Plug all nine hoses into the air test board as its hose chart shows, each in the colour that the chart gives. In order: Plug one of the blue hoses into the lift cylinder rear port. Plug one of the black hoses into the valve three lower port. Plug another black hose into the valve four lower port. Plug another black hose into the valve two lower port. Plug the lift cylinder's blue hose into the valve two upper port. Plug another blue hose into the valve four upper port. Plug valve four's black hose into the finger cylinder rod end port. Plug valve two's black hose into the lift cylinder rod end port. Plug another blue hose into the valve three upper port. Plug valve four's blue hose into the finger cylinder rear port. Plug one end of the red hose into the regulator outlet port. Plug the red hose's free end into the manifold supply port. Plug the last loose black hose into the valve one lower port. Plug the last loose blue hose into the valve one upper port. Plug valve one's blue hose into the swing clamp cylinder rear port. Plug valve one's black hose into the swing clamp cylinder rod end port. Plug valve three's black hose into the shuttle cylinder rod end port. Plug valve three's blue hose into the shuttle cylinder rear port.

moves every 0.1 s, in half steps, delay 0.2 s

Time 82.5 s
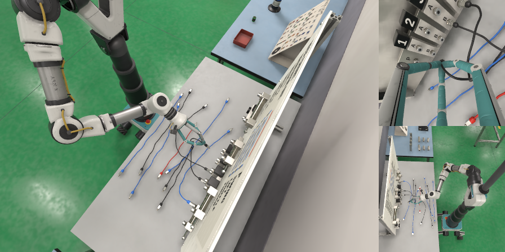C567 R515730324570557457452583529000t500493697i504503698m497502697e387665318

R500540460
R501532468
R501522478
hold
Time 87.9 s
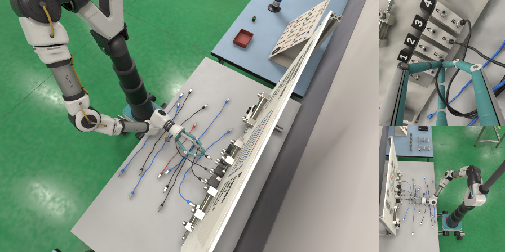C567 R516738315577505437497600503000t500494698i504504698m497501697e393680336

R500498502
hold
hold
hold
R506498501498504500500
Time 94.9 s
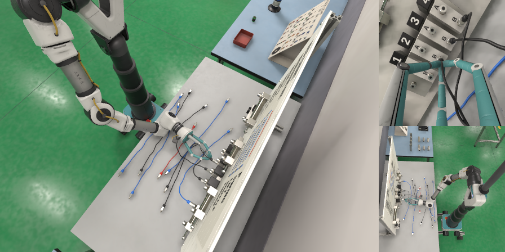C567 R523740311572500431500600501000t500493698i506503698m497502700e404683344

Rt500508497i488494495m515492493
Rt500509496i487493494m516491492
Rt500510497i486492494m517490492
Rt500507497i489494495m513492493
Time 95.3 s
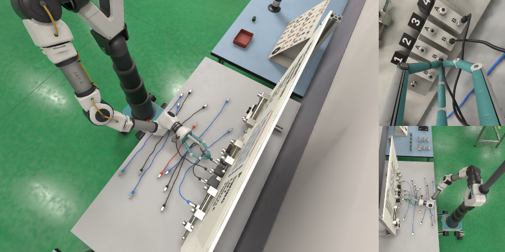C567 R522740311572500431500600500000t500494698i505503698m497502700e403683344

Rt500499500i498499499m502499497
R500496502t500492501i506504501m492505499
Rt500491502i508505501m490506500
Rt500492502i509505502
R502498502t500497501i507503501
hold
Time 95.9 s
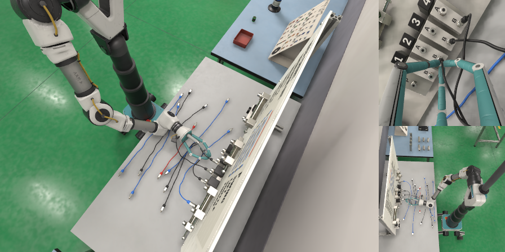C567 R522740311572500431500600500010t500487699i509506699m491505699e403683344

R502498502t500501500i503501500
hold
Ri501500500
Ri500499500
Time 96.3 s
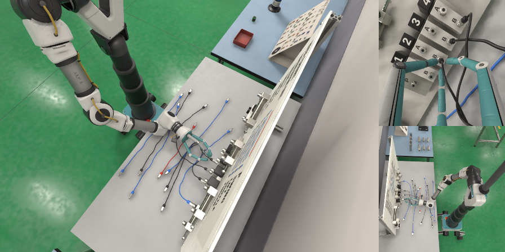C567 R522740311572500431500600500020t500484700i516509700m487508699e404683344

Ri499499500
hold
R500498500i499500500
Ri499500500
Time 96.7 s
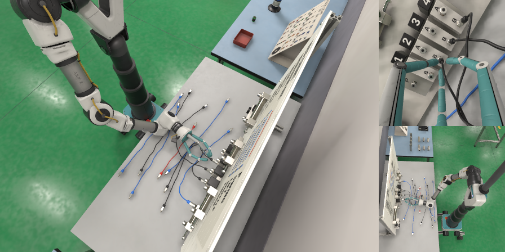C567 R522740311572500431500600500019t500485700i515508700m487508699e404683344

Ri499500500
Ri499500500
hold
hold
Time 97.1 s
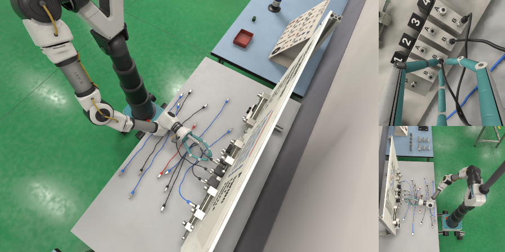C567 R523740311572500431500600500018t500485700i513508699m487508699e404683344

R495490505t500498500i502501500m498501500
R488482510e486494484
R480466515i503501500
R477452519500496502500
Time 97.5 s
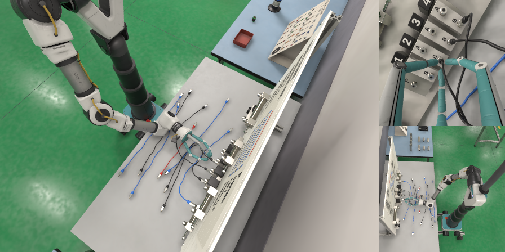C567 R522739311572500431500600500019t500484700i514508699m486508699e404683344

R485438520501490506500
R499428522502484512500i500500501
R519428525505474519500i499500500
R532438531507468523500
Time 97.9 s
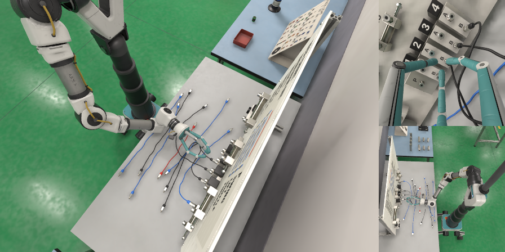C567 R520732314574502433498600501022t500483700i516509699m485509699e398681339

R541456538508462527500
R542476546508460527500
R541496550508460529500e503456450
R539512554508460529500
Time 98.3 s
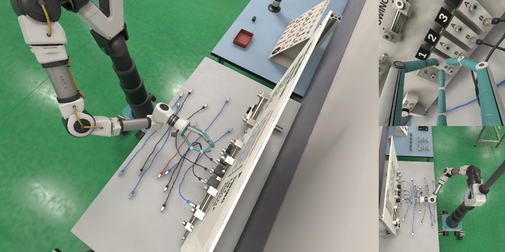C567 R525724320583516447484599504022t500483700i515509699m485509699e391674328

R534524557508460529500
R530534557510460530500
R526538558510460530500
R522542556510460530500
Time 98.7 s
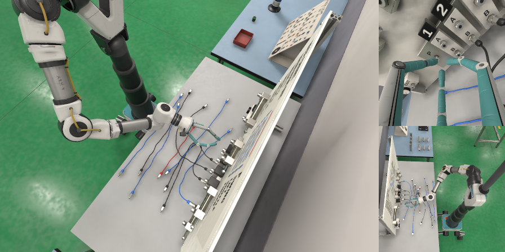C567 R532727329589532468467594503022t500483700i515509699m485509699e393668321

R517544551510460530500
R512542544510460530500
R507534535508462529500
R504526527508466527500
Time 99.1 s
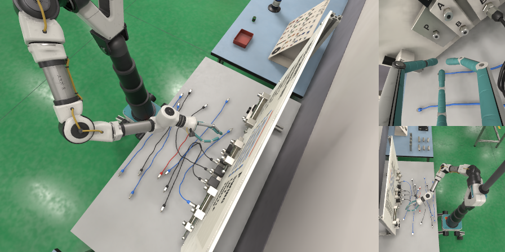C567 R536736339587548490452588499022t500483700i515509699m485509699e397663317

R502516516507472521500
R501508508504480515500
R499502504503488508500
hold
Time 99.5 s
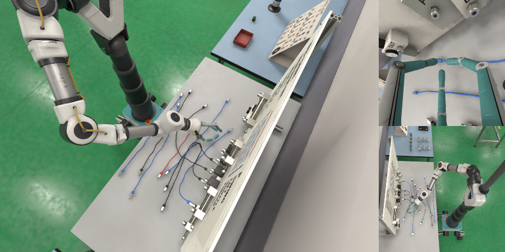C567 R536741345580559508441580493022t500483700i515509699m485509699e404655313

hold
hold
hold
R513508506500496502500t500503499i498498499m503499499
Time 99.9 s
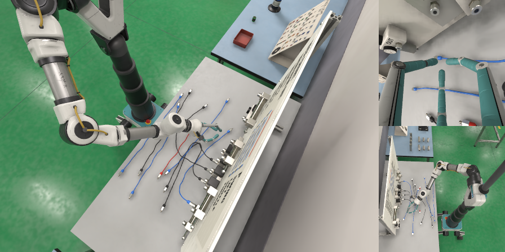C567 R536742345578561511439579491022t500483700i515509699m485509699e406652311

R527520508500492500500t500507497i492495497m508496497
R549538511500484500500t500502499i498499499m502499499
R561550515500480500500t500504499i495497499m505497499
R559552514498482500500t500497502i504502502m496502502
R544548514498488502500
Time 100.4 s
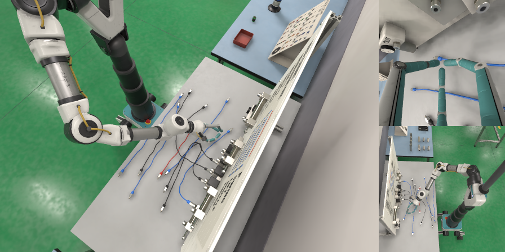C567 R540745346577562515439579489010t500488698i509505697m490506697e409655314

R527538510
R515524506500498500500
R506514503
R504506503t500503500i498499500m502499500
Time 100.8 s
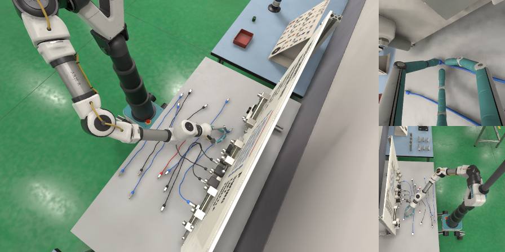C567 R548753348576562521440578483017t500485700i513507699m487508699e416663323

R500504502t500505500i496498500m504498500
R500504502t500505500
R500504502i496499501m504499501
Rt500505498i494498498m506498498
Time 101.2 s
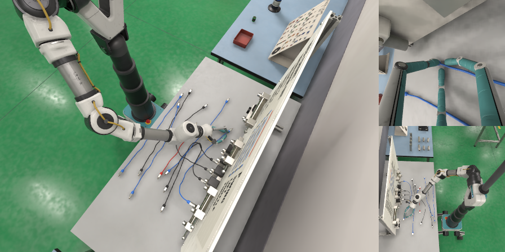C567 R549755348576562521441579483012t500488700i511505699m488506699e417665326

R499502504t500511496i487494495m513494495
Rt500499500i500502500m501502500
Rt500497501m500503501
Rt500500501i499501500m503502500
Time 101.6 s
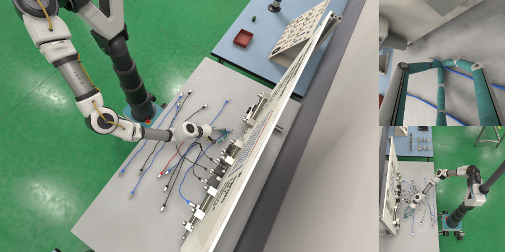C567 R549756348576562521441579483002t500493698i507502698m492502698e417666327

Rt500509497i489496496m512496496
Rt500517493i480491491m520491491
R502500502t500519492i477489489m524489489
Rm523489489
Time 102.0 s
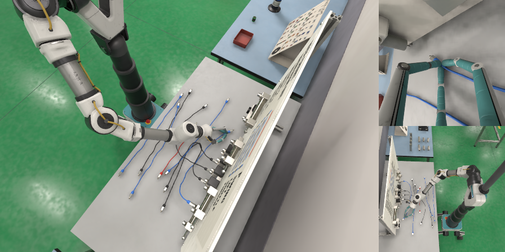C567 R549756348576562521441579483002t500492699i507502698m493502699e417666327

Rt500517493
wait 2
R499494504
R495486505
R484474512500502500500
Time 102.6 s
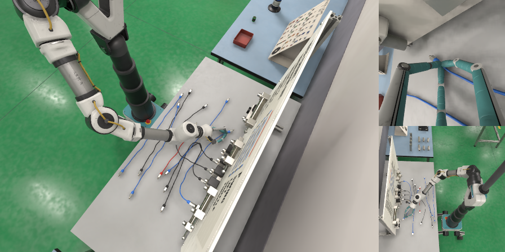C567 R549756348576562521441579483000t500494698i505502698m493502698e417666327

R469460520500506500500
R441450534500512500500
R415446542500518500500
R395444539500528500500
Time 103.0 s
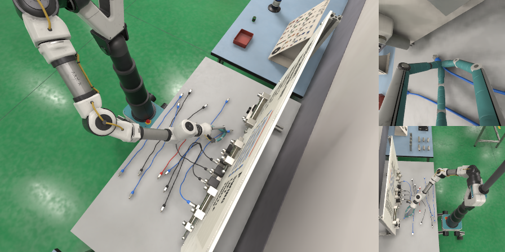C567 R547753349576562520440579484000t500494698i505502698m494502698e415663323

R389442524500536500500
R401442500500542500500e433474462
R419442472500546500500e435484472
R442446441498548500500e446488480
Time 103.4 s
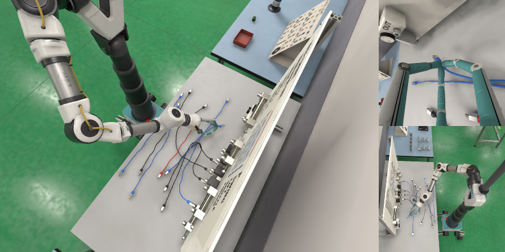C567 R533745354578562509439579492000t500494698i505502698m494502698e407654313

R461448418498548498500e460486484
R478454400498550498500
R487456391498550498500
R489458393498550500500
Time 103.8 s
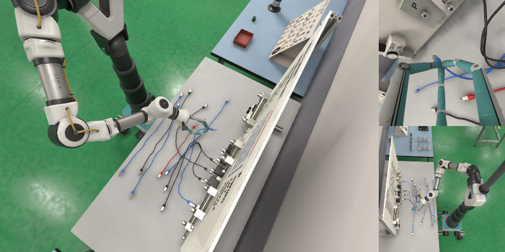C567 R521736345578562489439579508000t500494698i505502698m494502698e398651309

R487460397498548500500
R482466413500544500500
R480472426498540500500
R485480449498530500500
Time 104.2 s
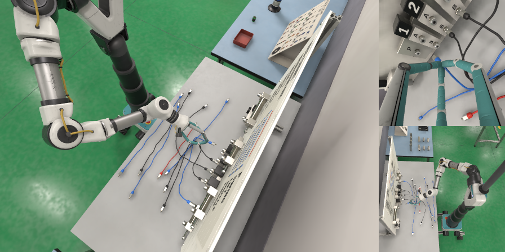C567 R518729326572561468444579525000t500495698i505502698m494502698e395649307

R492486469498518500500
hold
R501494496
hold
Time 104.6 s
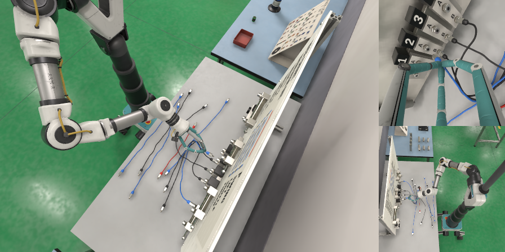C567 R515726315565561455450579534000t500495698i505502698m494502698e395649307

hold
hold
R506492499
R511486495
R517482492
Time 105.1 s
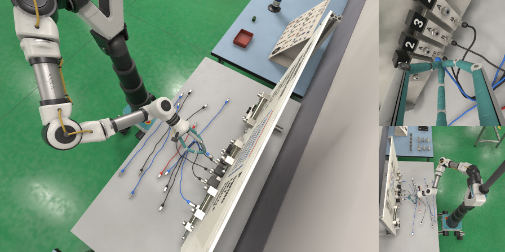C567 R515725314565561454450579535000t500495698i505502698m494502698e395649307

R517486492
R517492492497502495500
R515500494493504491500
R512506498490506484500
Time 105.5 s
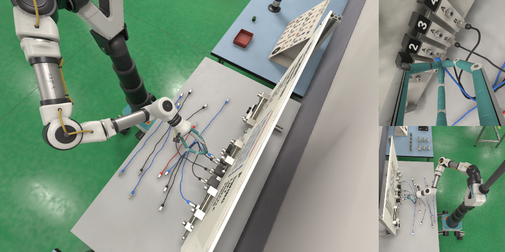C567 R518723312565561454450579535000t500495698i505502698m494502698e396648307

R510508501489506480500
R508508501490504484500
hold
hold
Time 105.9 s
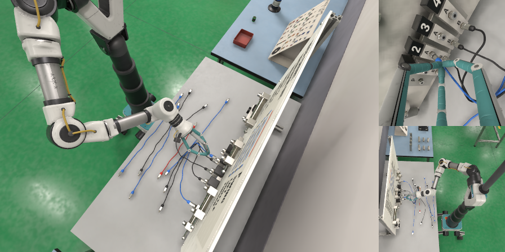C567 R520724311567554450456584533000t500496697i505503698m494503698e397651309

hold
R504496499
hold
R507496497
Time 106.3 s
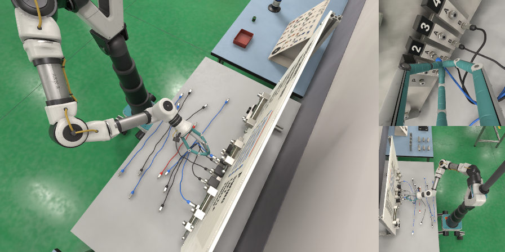C567 R520724312569551448460586531000t500496697i505503698m494503698e397653310

R511496495
R517494492
R522492489
R524492487
R527490484e515488494
R527490482
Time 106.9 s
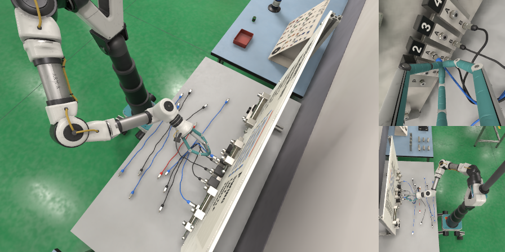C567 R521724311569551448460586531000t500497697i505504698m495504698e398653310

R527488482
R525488481
hold
hold
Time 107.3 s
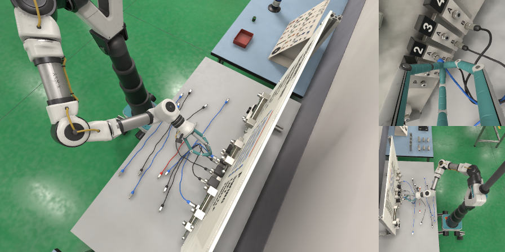C567 R523724310568551448459586531000t500499696i504507697m495505698e400652310

hold
R520494485
R520498485
R522500485
R521502483i480483491
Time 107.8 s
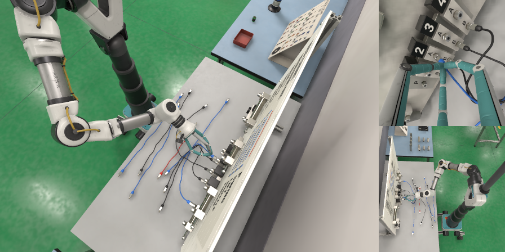C567 R524723310568551448459586531000t500500696i504508697m495506698e401652310

R521500483
hold
hold
R507494491
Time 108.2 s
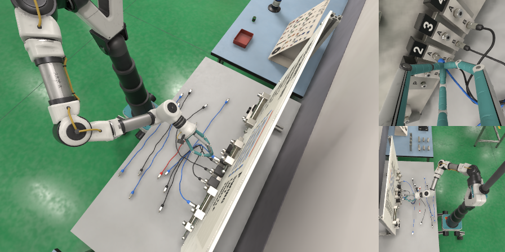C567 R524725310568551448459586531000t500500696i504508697m495506698e401652310

R501492496
R492492499
R487492504
R483492506
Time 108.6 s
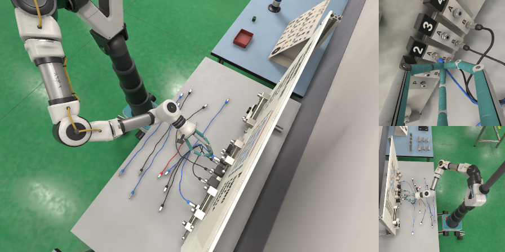C567 R524725310568551448459586531000t500500696i504507697m495506698e401653310

R482492510
hold
R491494509
R493496507
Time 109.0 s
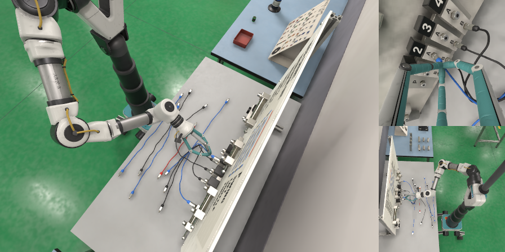C567 R522724311569550448460586531000t500498697i504505698m494503698e399653310

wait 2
Rt500511495i482487491m520490490
R495498503t500502499i493494496m509496496
R497498504t500491502i505501501m497503500
Rt500488502i509503501m493506501
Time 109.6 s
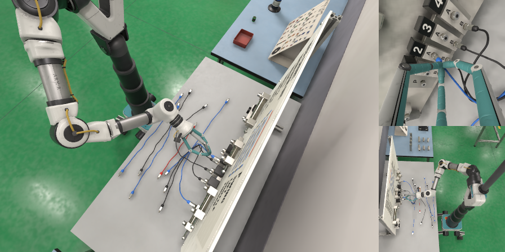C567 R521724311569550448460587531000t500497697i504504698m494502698e398653310

Ri510504501m493507501
R500498502i506503501m495503501
hold
hold
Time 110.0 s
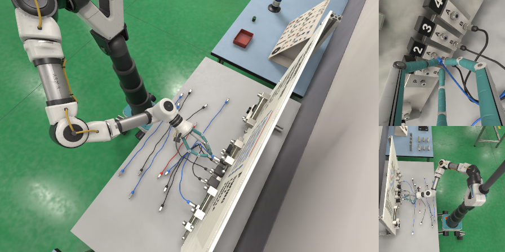C567 R521724311569550448460586531018t500485699i513507699m487508699e398653310

Ri499500500
hold
R497494506t500498500i501501500m499501500
R493488507
R482478512500502500500
R472464514500504500500
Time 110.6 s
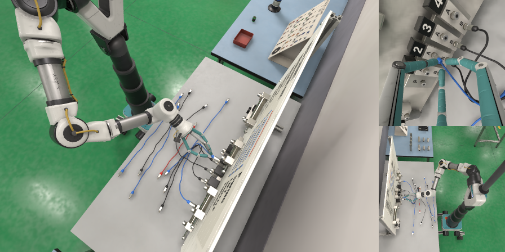C567 R521724311569550448460586531020t500483699i514508699m486508699e398653310

R462456513502510500500
R457454506502520500500
R451460501504530501500
R446470498504540503500
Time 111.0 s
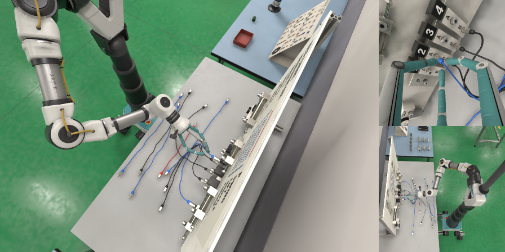C567 R516718312567551446461586533022t500482699i515509700m485509699e396651309

R441480502506546503500
R437492505506550503500e519528523
R436502511506550503500
R435510515504550503500
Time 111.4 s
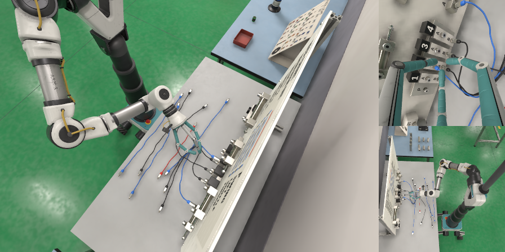C567 R506714311553553434468585543022t500482699i515509700m485509699e395653310

R439518519504550503500
R440526524503550505500
R444530526505550505500
R447536529506550503500
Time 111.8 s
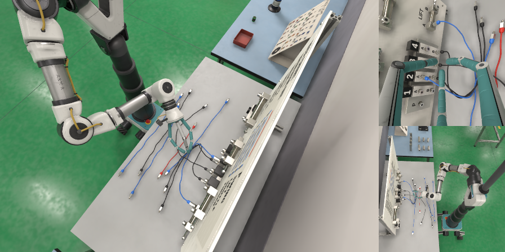C567 R495716313533556424481583553022t500482699i515509700m485509699e398660315

R456540528506548503500
R466542525504544503500e514560569
R475542523504542503500e495586606
R480548515504540503500e489588618
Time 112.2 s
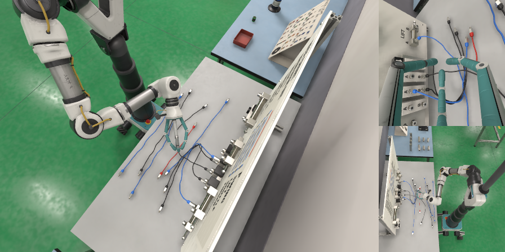C567 R485723316510559420495581559022t500482699i515509700m485509699e403668324

R482552512504536503500e496572609
R489546505502526502500e503544575
R496534501500516502500e505526549
R498520500500508500500
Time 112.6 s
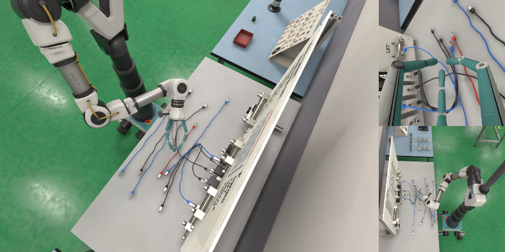C567 R481731319492561422507579561022t500482699i515509700m485509699e403681341

R498508500
hold
hold
R497508490506498499500t500498500i502501500m498501500
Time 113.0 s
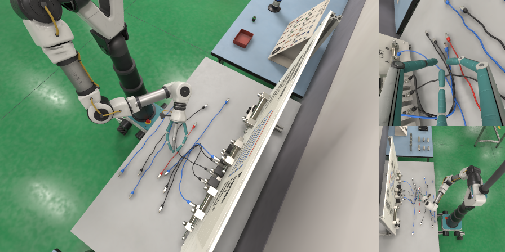C567 R480735318487562422510579561022t500482699i515509700m485509699e404684347

R496520475514494498500
R491536452525490497500i502501500m498501500
R489550436533488497500
R487558425539486497500
